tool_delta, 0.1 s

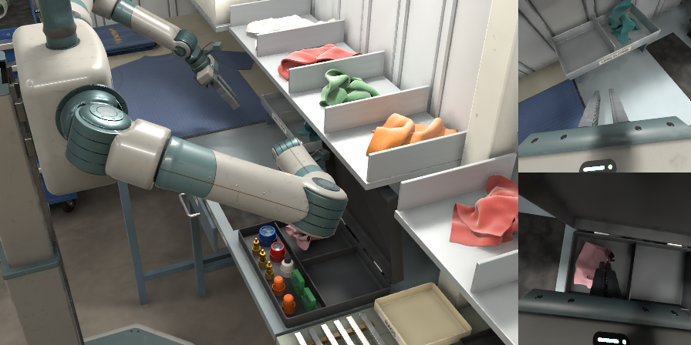R 129 1123 1339, 29 95 11, 35 0 -94, 3. L -102 1042 1863, 57 82 0, 1 0 -100, 22. Base. Camera 1191, -1 58 82, 100 2 0

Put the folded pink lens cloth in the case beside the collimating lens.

R497513512499497500499 L500500500 B500500500
